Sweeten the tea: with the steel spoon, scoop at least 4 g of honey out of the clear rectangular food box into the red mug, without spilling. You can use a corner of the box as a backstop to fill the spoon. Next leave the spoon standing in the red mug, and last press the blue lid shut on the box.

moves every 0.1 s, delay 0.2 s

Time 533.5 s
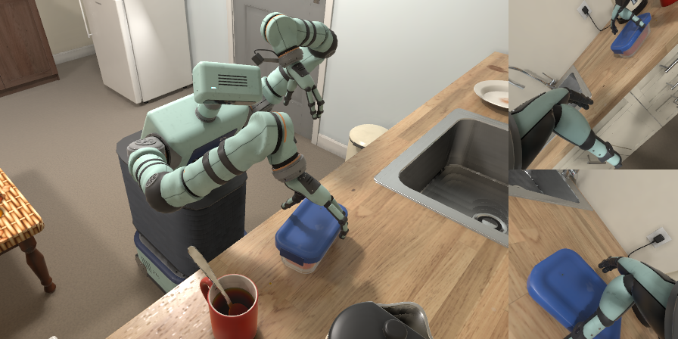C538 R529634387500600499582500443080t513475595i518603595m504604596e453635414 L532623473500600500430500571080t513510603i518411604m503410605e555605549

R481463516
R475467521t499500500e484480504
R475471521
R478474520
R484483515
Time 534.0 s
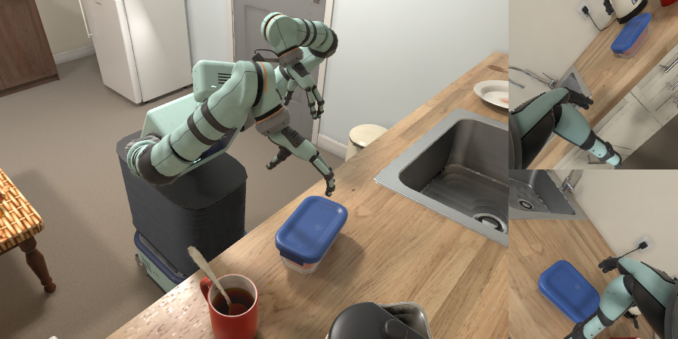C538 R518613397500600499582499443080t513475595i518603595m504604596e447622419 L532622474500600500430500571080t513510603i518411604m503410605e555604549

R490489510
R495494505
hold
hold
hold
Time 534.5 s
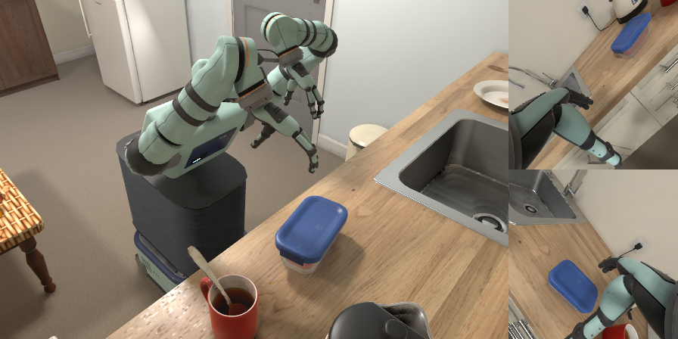C538 R514609400500600499582500443080t512475595i518603595m504604596e444618420 L532623474500600500430500571080t513510603i518411604m503410605e555604549

hold
hold
hold
hold
R499498502
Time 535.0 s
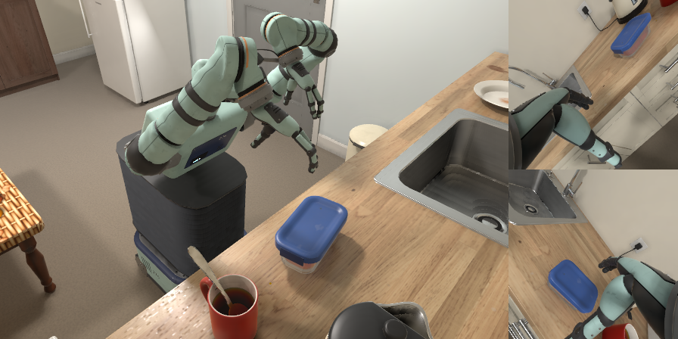C538 R514609400500600499582500443080t512475595i518603595m504604596e444618420 L532623474500600500430500571080t513510603i518411604m503410605e555604549

hold
hold
hold
hold
hold
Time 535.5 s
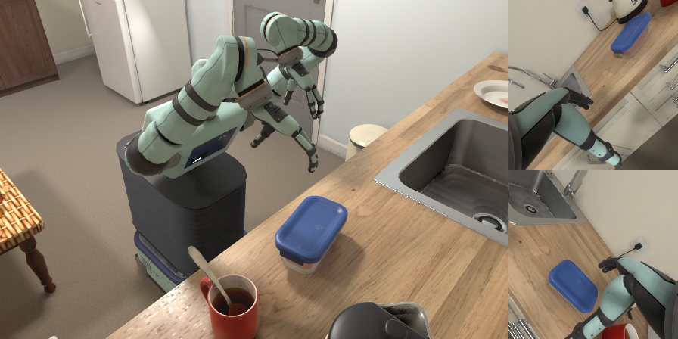C538 R514609400500600499582500443080t512475595i518603595m504604596e444618420 L532623474500600500430500571080t513510603i518411604m503410605e555604549

hold
hold
hold
hold
hold
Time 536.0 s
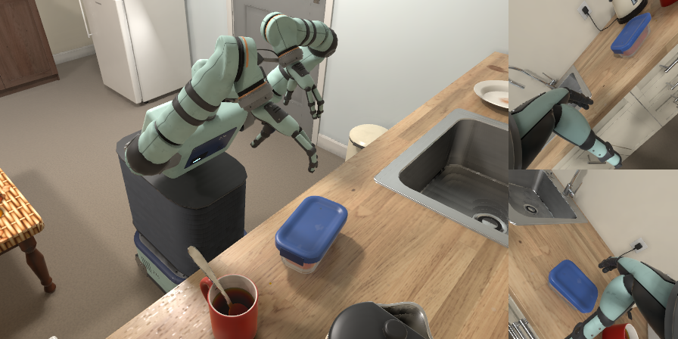C538 R514609400500600499582500443080t512475595i518603595m504604596e444618420 L532623474500600500430500571080t513510603i518411604m503410605e555604549

done
